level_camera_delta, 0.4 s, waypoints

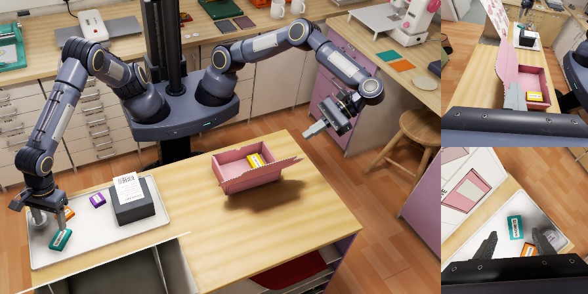R -466 941 579, -6 98 -20, -97 0 26, 66. L 284 800 812, -78 57 -26, -37 -8 93, 0. Base. Camera 1051, 2 73 69, 100 -2 0

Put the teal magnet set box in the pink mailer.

R502561503499496500500 L500500500
